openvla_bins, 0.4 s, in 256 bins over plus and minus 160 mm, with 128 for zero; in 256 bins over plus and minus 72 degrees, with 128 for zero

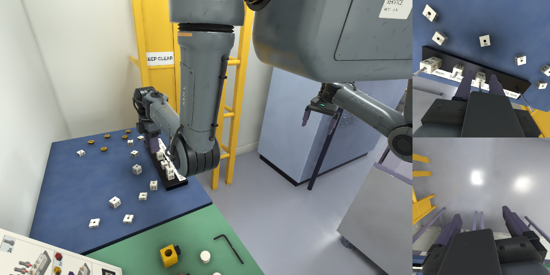R 480 -45 869, -3 87 50, 72 37 -59, 94. L -220 38 811, -4 87 50, -61 -41 68, 40. Base. Camera 538, 3 -87 -50

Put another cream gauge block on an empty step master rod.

128 128 128 128 128 128 255 93 151 105 129 106 115 109 128 128 128
